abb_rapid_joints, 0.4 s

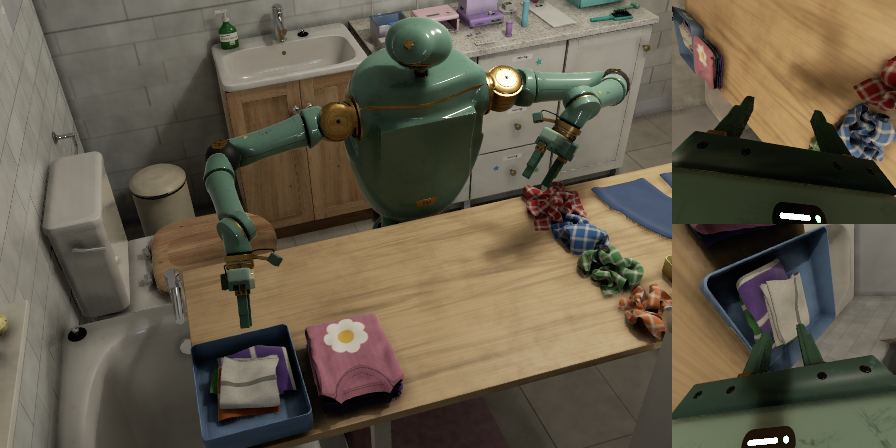R joints 42 87 -33 92 89 -54 -56, 561 -589 123, 65 -12 -75, 73 -14 66, 35. L joints 73 80 -45 137 132 -80 -87, 391 209 209, 19 -58 -79, -19 77 -61, 80. Torso joints 236. Base. Camera 1688 -605 1243, -77 17 -62, 26 96 -7
T_ROB_R: MoveAbsJ [42.3,86.7,-33.2,91.6,88.8,-54.4,-56.3], vmax, fine, tool0;
T_ROB_R: g_MoveTo 35.0;
T_ROB_L: MoveAbsJ [73.1,80.2,-44.7,137.1,132.0,-80.5,-87.0], vmax, fine, tool0;
T_ROB_L: g_MoveTo 80.0;
Set_torso [236.5];
Set_base [0.0,0.0,0.0];

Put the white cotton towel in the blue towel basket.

T_ROB_R: MoveAbsJ [44.9,90.4,-30.8,97.7,96.0,-64.2,-52.6], vmax, fine, tool0;
T_ROB_R: g_MoveTo 79.8;
T_ROB_L: MoveAbsJ [73.0,80.2,-44.7,137.1,132.1,-80.4,-87.0], vmax, fine, tool0;
Set_base [0.2,0.0,0.0];
